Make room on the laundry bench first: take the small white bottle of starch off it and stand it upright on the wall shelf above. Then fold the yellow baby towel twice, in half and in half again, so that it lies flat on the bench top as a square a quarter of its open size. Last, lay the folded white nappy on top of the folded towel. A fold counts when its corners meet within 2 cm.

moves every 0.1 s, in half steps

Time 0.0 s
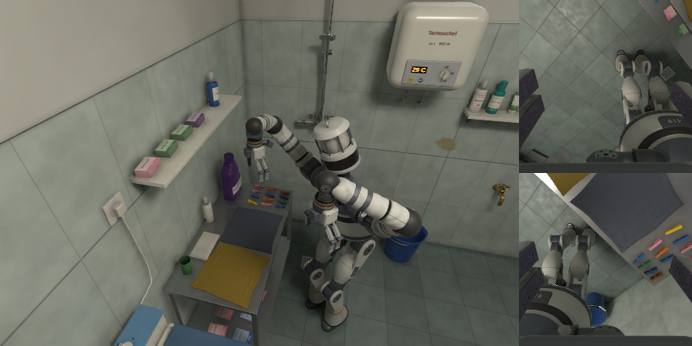C536 R487693516500600500452500588120e509663573 L541691420500600500451500587120e601663407

hold
R496508501500502503500
R489518499500504506500
R474540501499506511500
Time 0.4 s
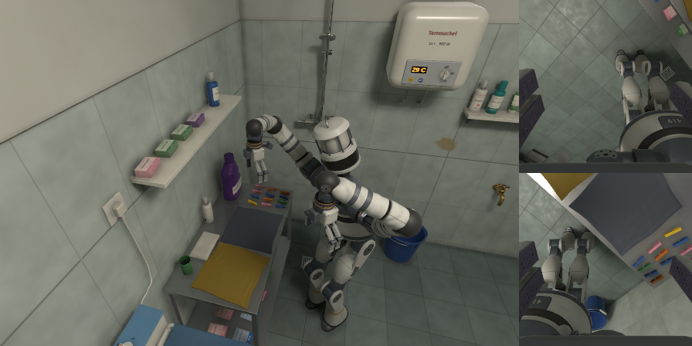C536 R485695516497600500453499588120e508664574 L541691420500600500451500587120e601663407

R457562503499512520500e479532524
R444582506498516528500e465550530
R437588507498518534500e467554532
R436590511499518535500e471554531
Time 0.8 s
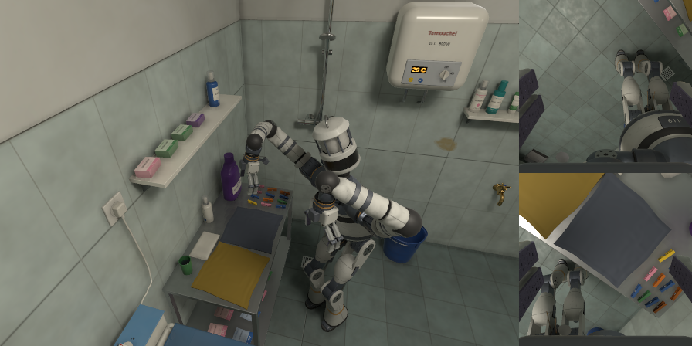C536 R475710517480598501463492593120e503672579 L541691420500600500451500587120e601664407

R435588514498518534500e474552528
R434586516496520535500e480546526
R438582517498520537500e486538520
R442580519498520537500
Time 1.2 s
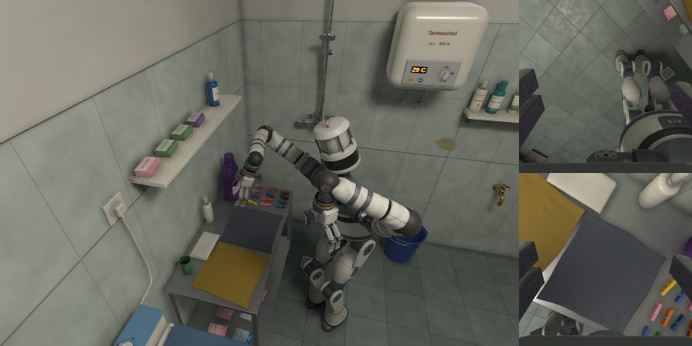C536 R461730520455589505481485597120e498681584 L541691420500600500451500587120e601663407

R442574522498518537500
R445568525498518537500
R449568527498520537500
R453566528499520535500
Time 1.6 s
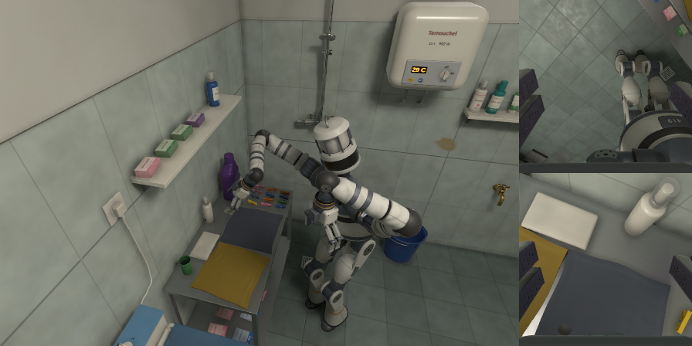C536 R451743525437577510497484599120e496688585 L541691420500600500451500587120e601664407

R457562530499520535500
R461558532499518535500
R465556533498518537500
R469556535498518537500
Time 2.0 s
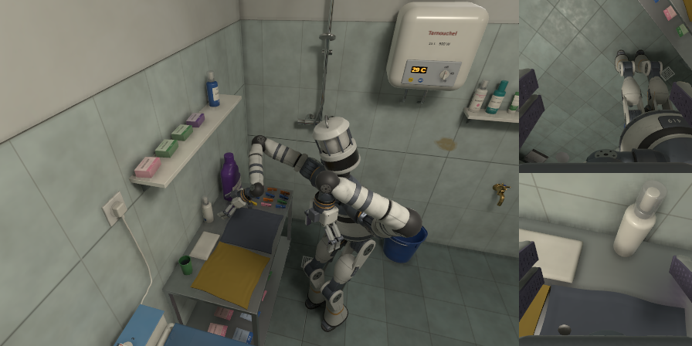C536 R441756532421558521516488598120e492694582 L541691420500600500451500587120e601664407

R472554538499520535500
R476552537499520535500
R481552538499520535500e476538455
R488544535499518533500e479526449
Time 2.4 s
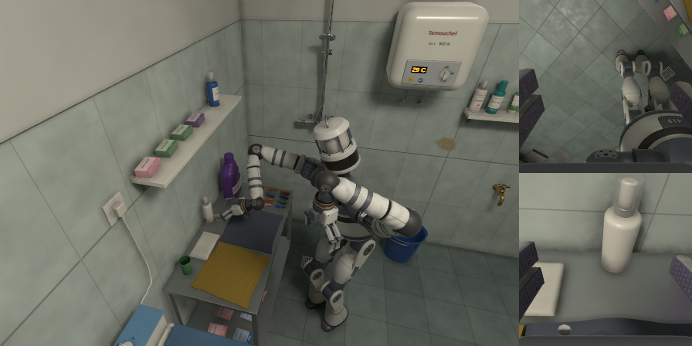C536 R437767539413538532532495595120e487702575 L541691420500600500451500587120e601663407

R493536528500514527500e482518446
R496526520502510520500e487514455
R499516514501506513500e492510470
R498504507501504507500e497502481
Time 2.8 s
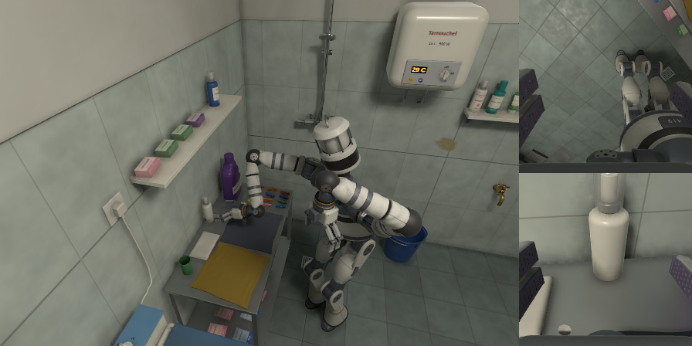C536 R436772543411526537538500592120e484705566 L541691420500600500451500587120e601663407

R501506504
R498498501500502500500
hold
R500500500500500500460
